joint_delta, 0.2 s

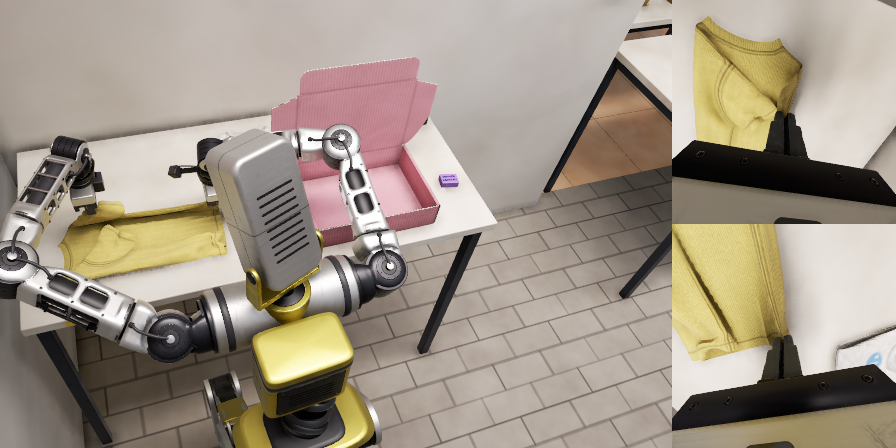R joints 112 6 -102 85 -81 80 -9, 465 37 56, 23 -1 -97, 97 -6 23, 2. L joints 127 54 -120 90 -73 84 -63, 492 320 94, 13 0 -99, 99 -6 13, 3. Torso joints 229. Base. Camera -536 227 1196, 56 -31 -77, -38 -92 9

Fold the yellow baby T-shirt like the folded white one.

R515507489560464480557501 L520560496591463479539499 B500500500
